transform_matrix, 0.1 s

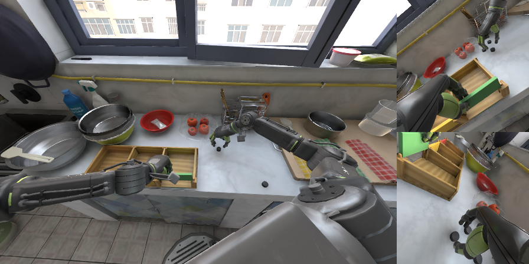R 468 -336 47, 0 1 -100, 68 73 0, 39, tips 15 20 124, 24 74 125, 6 74 125, -10 40 66, -22 39 60. L 384 -31 110, -1 -10 -100, -86 50 -4, 3, tips 16 -36 125, 24 -54 126, 6 -54 125, -10 -43 56, -22 -42 51. Base. Head -25 45. Camera 97 -36 614, 64 -30 -71, -42 -91 0
right matrix: -0.734 0.679 -0.003 0.468 0.679 0.734 0.007 -0.336 0.007 0.003 -1.000 0.047; gripper: 0.039; thumb: 0.015 0.020 0.124; index: 0.024 0.074 0.125; middle: 0.006 0.074 0.125; ring: -0.010 0.040 0.066; little: -0.022 0.039 0.060
left matrix: -0.502 -0.865 -0.008 0.384 -0.860 0.500 -0.098 -0.031 0.089 -0.043 -0.995 0.110; gripper: 0.003; thumb: 0.016 -0.036 0.125; index: 0.024 -0.054 0.126; middle: 0.006 -0.054 0.125; ring: -0.010 -0.043 0.056; little: -0.022 -0.042 0.051
base: 0.000 0.000 0.000
head: -0.435 0.786

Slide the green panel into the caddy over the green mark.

right matrix: -0.734 0.679 -0.003 0.468 0.679 0.734 0.007 -0.336 0.007 0.003 -1.000 0.048; thumb: 0.014 0.020 0.124; middle: 0.006 0.075 0.125; ring: -0.010 0.040 0.065; little: -0.021 0.039 0.060
left matrix: -0.501 -0.865 -0.010 0.384 -0.860 0.500 -0.100 -0.031 0.091 -0.042 -0.995 0.111; gripper: 0.000; thumb: 0.018 -0.064 0.113; index: 0.021 -0.041 0.120; middle: 0.005 -0.042 0.119; ring: -0.010 -0.044 0.056; little: -0.021 -0.041 0.052
